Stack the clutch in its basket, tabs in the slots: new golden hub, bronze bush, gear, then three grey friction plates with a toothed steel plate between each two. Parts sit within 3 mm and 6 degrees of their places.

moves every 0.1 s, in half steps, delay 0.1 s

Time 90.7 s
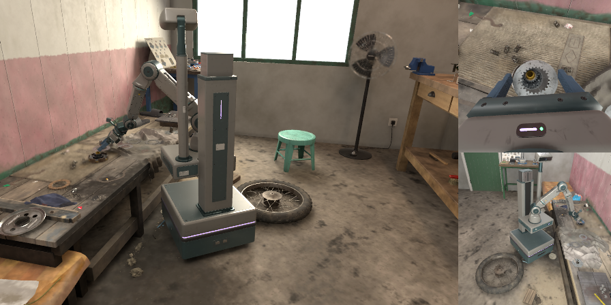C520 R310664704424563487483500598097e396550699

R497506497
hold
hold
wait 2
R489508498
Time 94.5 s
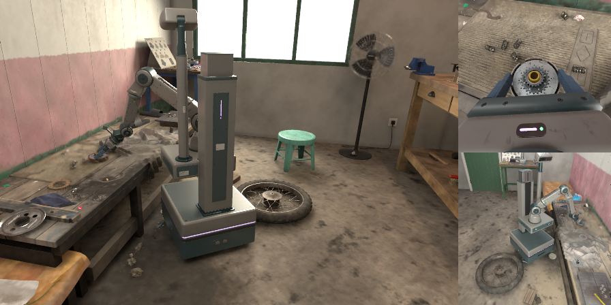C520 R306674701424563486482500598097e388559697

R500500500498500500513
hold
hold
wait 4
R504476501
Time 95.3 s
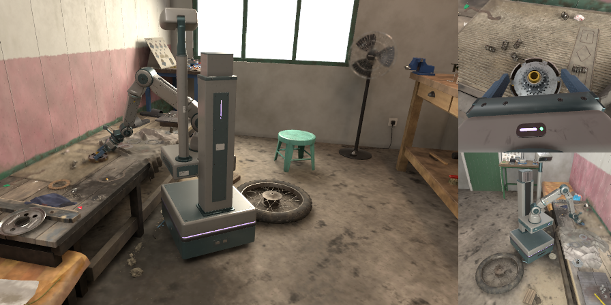C520 R306674701424563485482501598110e388559697

R512454506
R526438523
R540442542500502500500
R549458563500504500500
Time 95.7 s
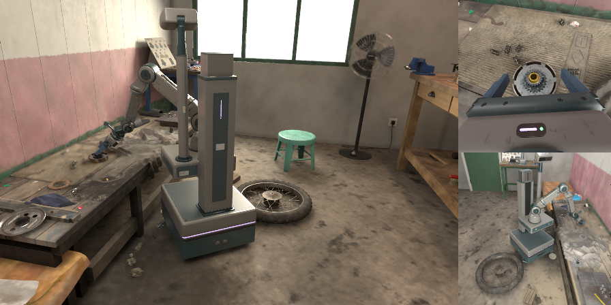C520 R309666703424563486482501598110e394553699

R554480576500504498500
R556492586502506498500
R557496590502508498500
R555500588500508498500
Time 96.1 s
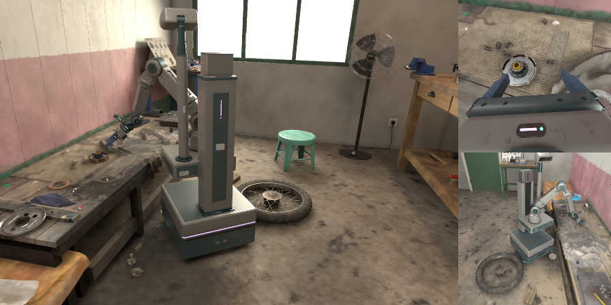C520 R320660718424564489486500599110e402546707

R555500590500508498500
R553500588500508498500
R555502590500508498500
R555506588500508498500
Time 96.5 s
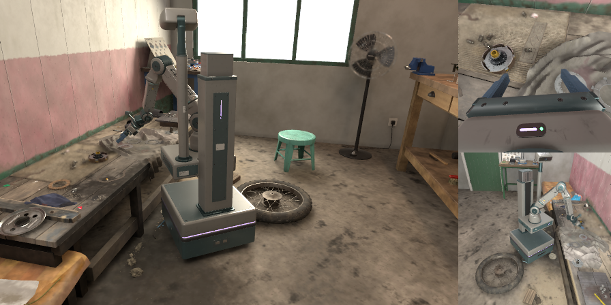C520 R332660738424565493492501600110e407544716

R557508588500510498500
R557510588500510498500e512508536
R559510587502510498500
R560512583502510498500
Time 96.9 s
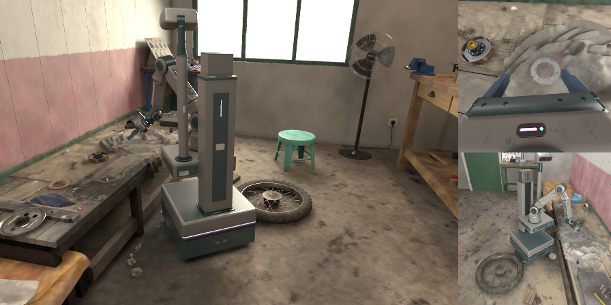C520 R344662757425566498498501600110e411545725

R562514582500510500500
R565518580500510500500
R566522575500510498500
R569526568500508498500
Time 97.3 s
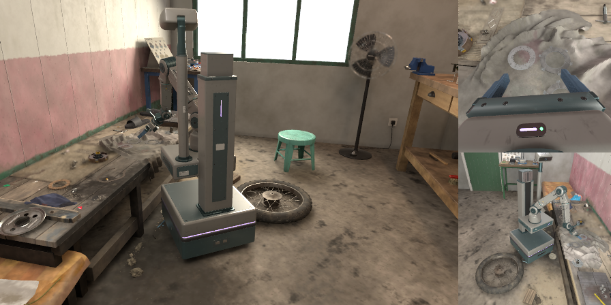C520 R357665774425566504505501600110e415548734

R567526559500508498500
R555524545502508498500
R538516530e502514520
R520510514500502500500e498510509
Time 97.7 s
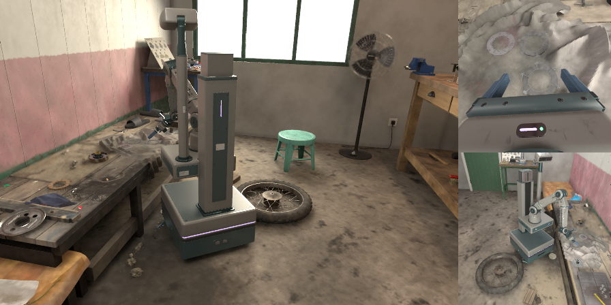C520 R370670787427567508511500599110e418552743

R507502505
hold
hold
R486512501500502500500
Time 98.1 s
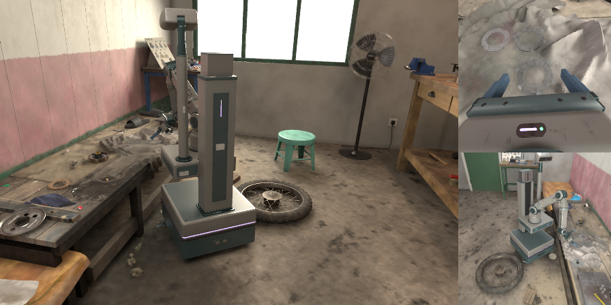C520 R373671789427567509512500599110e418554744

R474522502
R471532500
R478534501
R486534501
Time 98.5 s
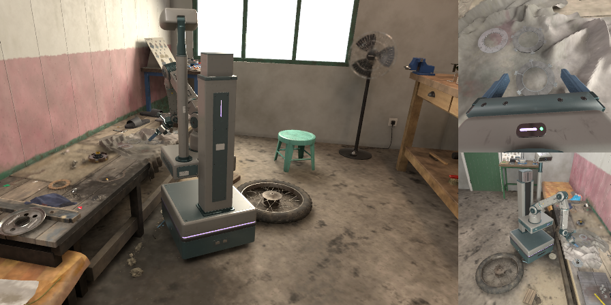C520 R369675789427567509513500599110e415557746

R494524501
R498512500
R500504500
hold
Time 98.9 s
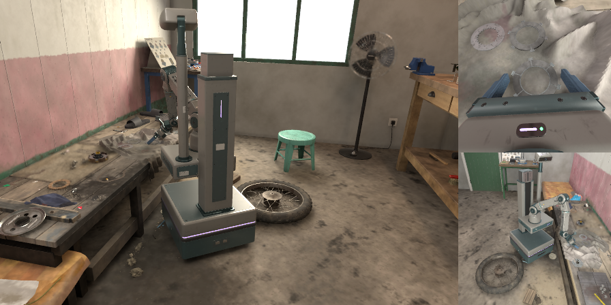C520 R367681790427567509513500599110e412561748

R502500500500502500490
R500500500500502500490
R500500500500500500490
R500500500500500500490
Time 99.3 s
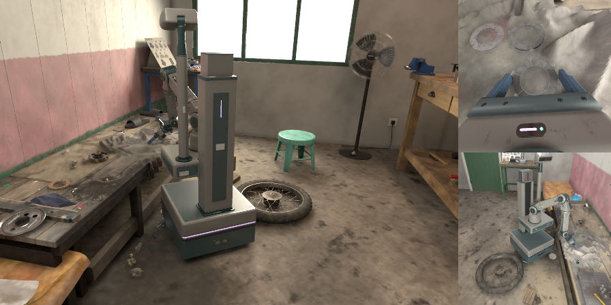C520 R367681790427567510514500599100e412561748

R500500500500500500490
hold
hold
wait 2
R500478500
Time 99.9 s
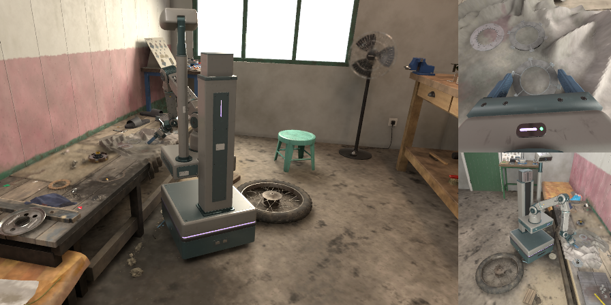C520 R367681790427567510514500599096e412561748

R500452498
R494424493500498500500
R484416483500494500500
R464428461500488500500
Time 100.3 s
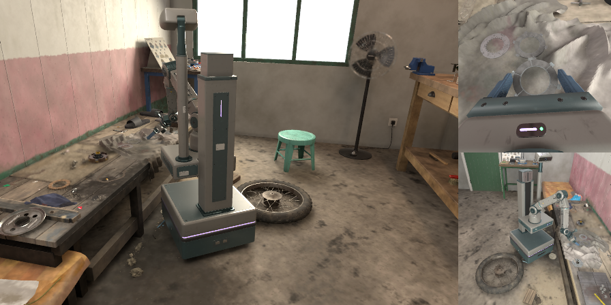C520 R366669789427567509513500599096e416554744

R447452438500484500500e497466451
R437470422500480500500
R436480416500480502500
R439486413500478502500
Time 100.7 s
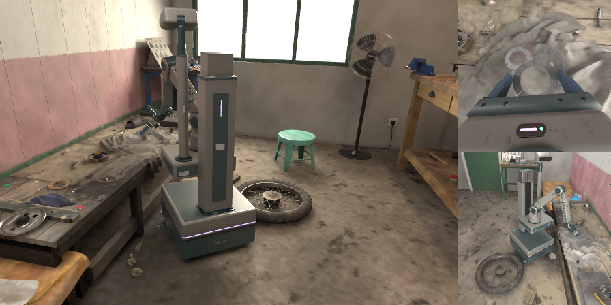C520 R355660775426567500501500600096e417546733

R443490410500478500500
R445490410498478500500
R445492410498478500500
R445496410500480500500
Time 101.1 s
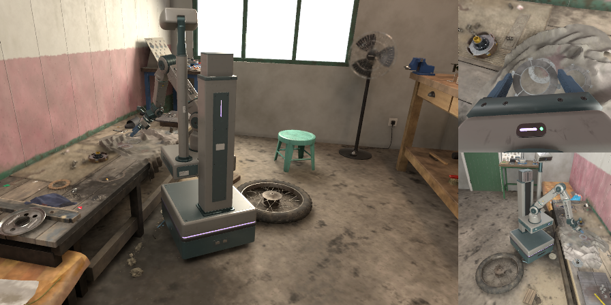C520 R343658756427567488485500599096e414544727

R444498408500480500500e476502465
R445500410500480500500
R445504410500480500500
R445506410500480500500
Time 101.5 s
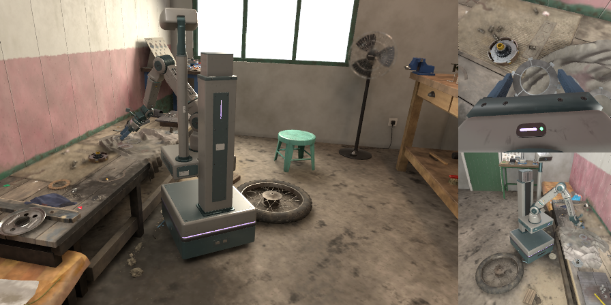C520 R331657736429567478470500595096e409544720

R443508412500480500500
R443510412498480500500
R443514412498482502500
R446516418500484502500
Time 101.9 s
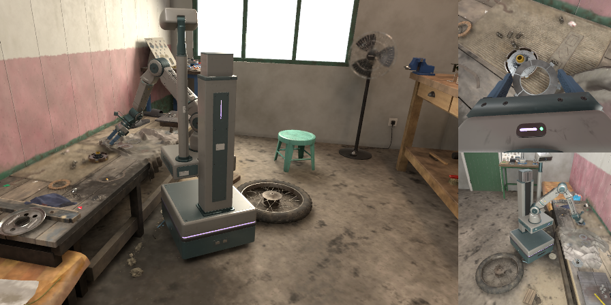C520 R319659717433567467456501590096e403547715

R451520427500486500500e463528474
R463524447500488500500
R478526466
R493516485
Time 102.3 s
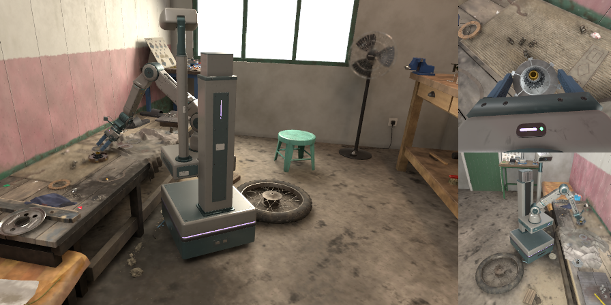C520 R309664703437567461448500585096e396553710

hold
R500500502500498500500
hold
R500500502500500500500
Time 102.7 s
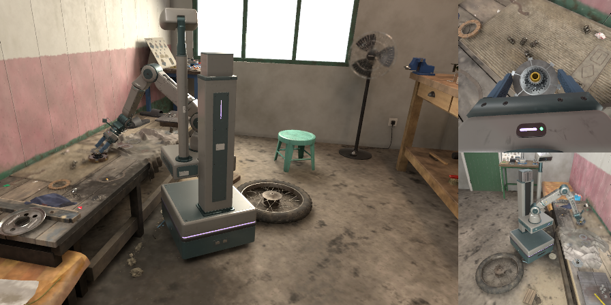C520 R309666702437567461447500585096e394555710

hold
hold
R490508494
R481520488502500498500
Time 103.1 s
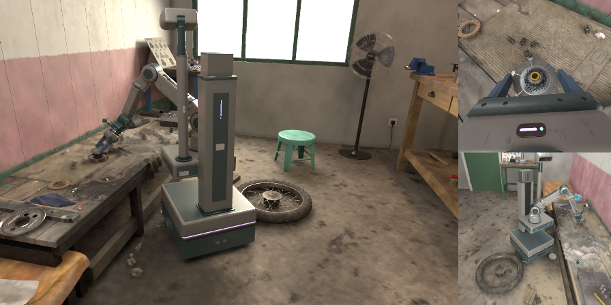C520 R309666702437567461447500585096e394555710

R486530491
R495532497
R502522500
R502508500
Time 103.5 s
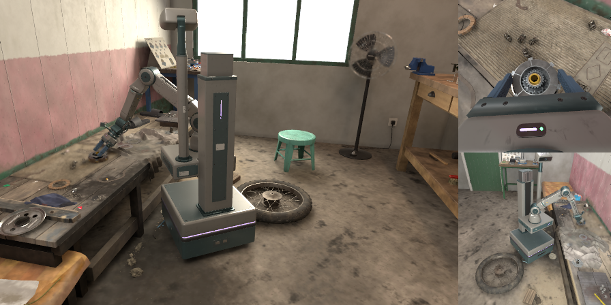C520 R306672700438568461447500585096e391559710

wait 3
R500500500
R500502500
hold
R500502500
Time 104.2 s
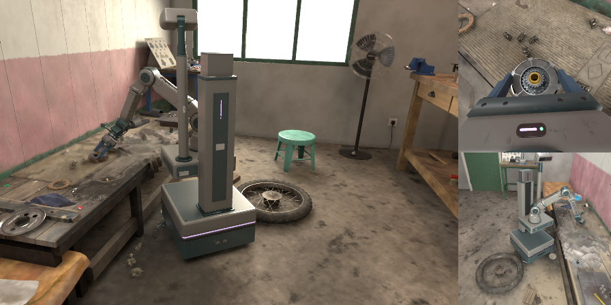C520 R306673700438568461447500585096e390560710

hold
hold
hold
R500498500500500502514
hold
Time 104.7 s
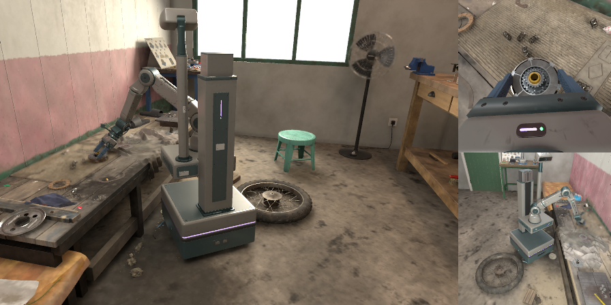C520 R306673700438568461447500585096e390560710

R500500500
hold
hold
hold
R505476503
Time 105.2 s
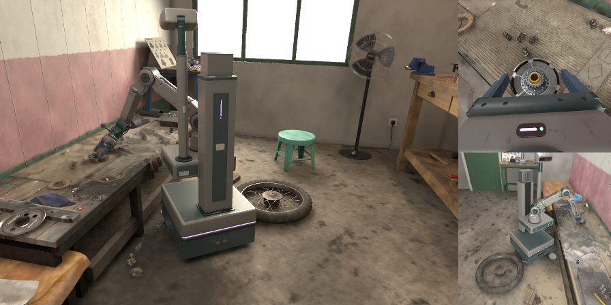C520 R306673700437567461447500585110e390560710

R511454512498502500500
R521444536498504500500
R530452561498506500500
R539468581498508502500
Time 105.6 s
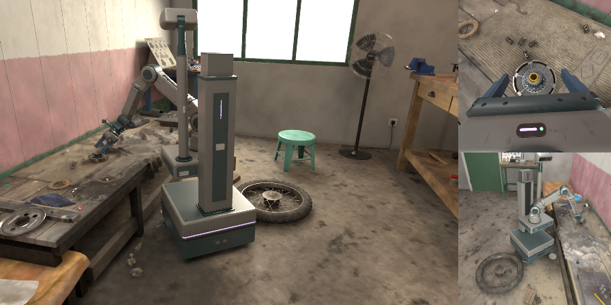C520 R308666704436567462449500586110e394555711

R542488593499508504500e522488534
R545502597497508505500e515500538
R543504597497510505500
R543510597498512502500
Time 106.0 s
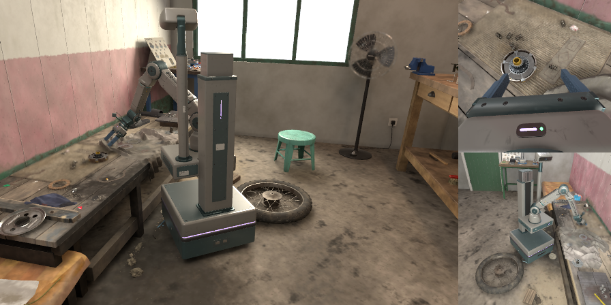C520 R317661722432565465454500589110e400552718

R542514595498510502500
R542520595499510504500
R542522593499510504500
R538526588499510504500
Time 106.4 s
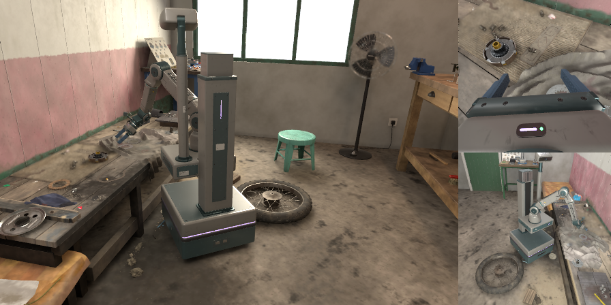C520 R326664743428563469461500592110e403554728

R538528584499510504500
R530524567498508502500
R521516547498506502500
R509508523
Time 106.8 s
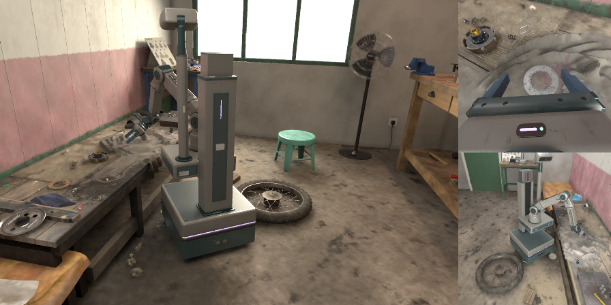C520 R334670761425560474467500594110e405560739

hold
R500500500
hold
hold
hold
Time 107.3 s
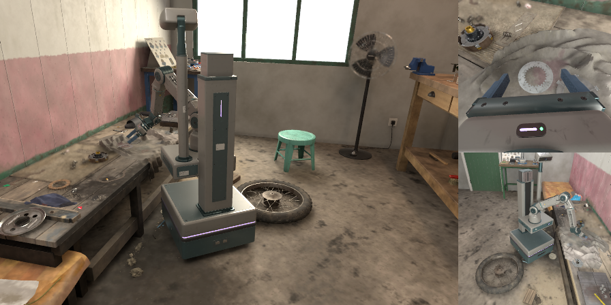C520 R335671764424560475468500595110e405561741

R487510495e486510493
R473522492500502500500
R471534490
R476536493
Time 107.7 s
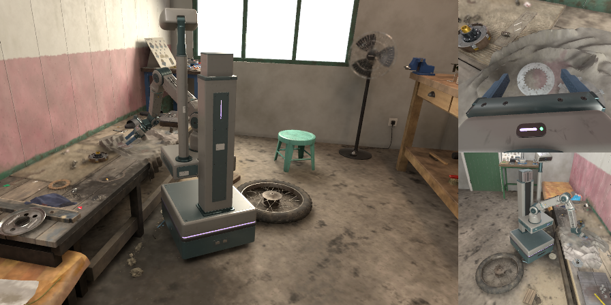C520 R331674762424560475469500595110e403563740

R485536495
R493526497
R500514500
hold
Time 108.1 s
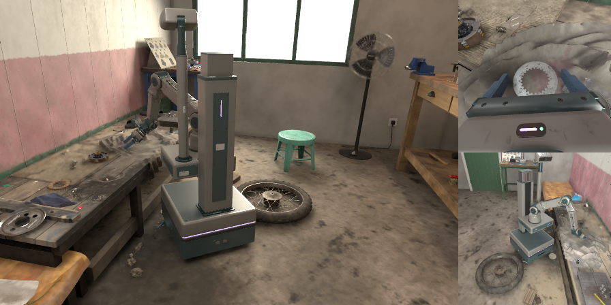C520 R329681762424560475469500595110e400569741

hold
hold
R500502500500500500490
R500502500500500500490
R502502500500500500490
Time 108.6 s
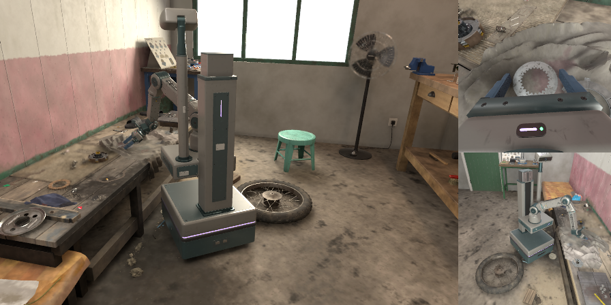C520 R329681762423559475469500595100e399570742

R502502500500500500490
R502502500500500498490
hold
hold
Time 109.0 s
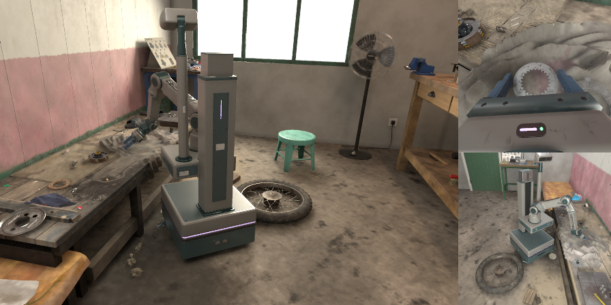C520 R329681762423559475469500595096e399570742

hold
hold
R500488500
R500472500
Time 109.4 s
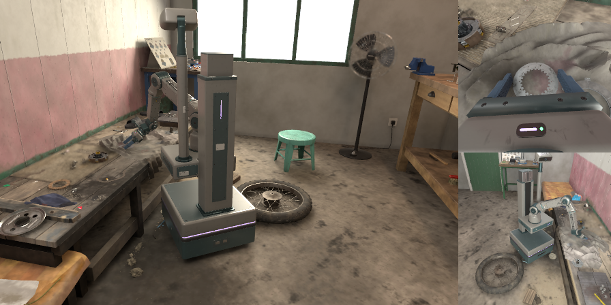C520 R329680761424559475469500595096e399570742

R500464500
R502470502
R500482500
hold
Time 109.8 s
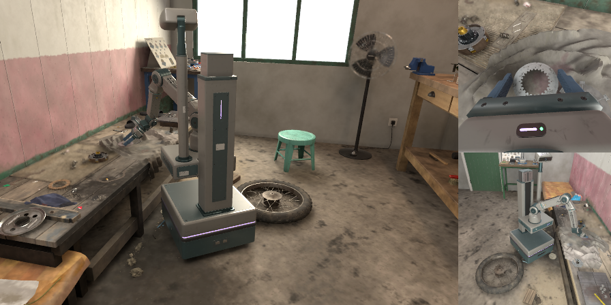C520 R329674762424560475469500595096e401565740

hold
hold
hold
hold
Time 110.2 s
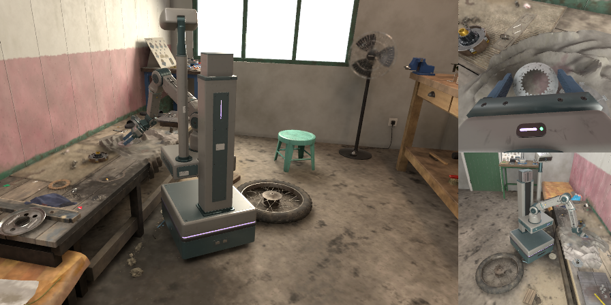C520 R329674761424560475469500595096e402564740

R494488481
R486476456500502500500
R476466432
R471462416500502500500e497458443
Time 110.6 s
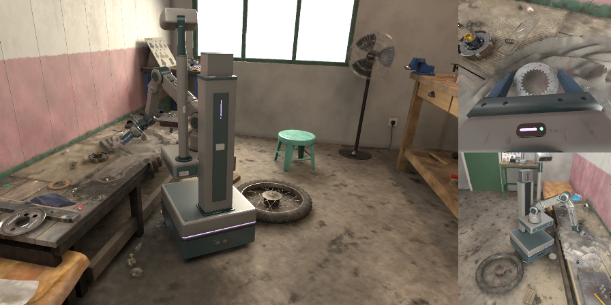C520 R327671755423560476470500595096e402562737

R469462409500502500500e496460437
R468466405500504502500
R466474403
R465480399500502500500
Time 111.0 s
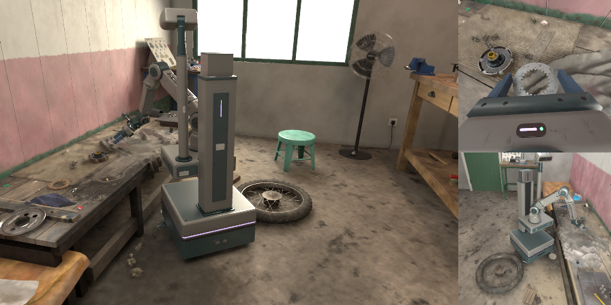C520 R320663736422559478472500596096e401554725

R465488399
R467494399500502500500
R468504403500504500500
R469510411500504500500
